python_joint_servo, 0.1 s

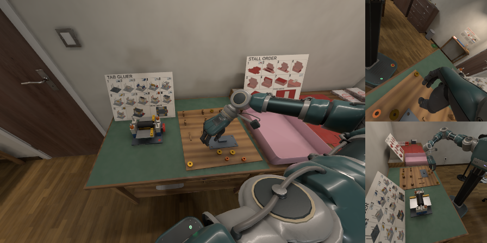R joints 57 99 -72 117 126 -62 -80, 331 -323 140, 1 1 -100, 13 99 1, 32, tips 15 23 124, 24 71 126, 7 71 125, -10 40 66, -21 39 59. Torso joints 699. Base. Head -30 47. Camera 120 -46 620, 59 -34 -73, -50 -86 0
arm.servo_j([0.989, 1.736, -1.263, 2.037, 2.200, -1.075, -1.389])
arm.gripper.move(0.032)
arm.move_thumb(0.015, 0.023, 0.124)
arm.move_index(0.024, 0.071, 0.126)
arm.move_middle(0.007, 0.071, 0.125)
arm.move_ring(-0.010, 0.040, 0.066)
arm.move_little(-0.021, 0.039, 0.059)
torso.move(0.699)
base.move(0.000, 0.000, 0.000)
head.move(-0.527, 0.820)

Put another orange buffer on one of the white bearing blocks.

arm.servo_j([0.951, 1.827, -1.354, 2.003, 2.261, -1.071, -1.609])
arm.move_index(0.024, 0.070, 0.126)
arm.move_ring(-0.010, 0.040, 0.065)
arm.move_little(-0.021, 0.040, 0.059)
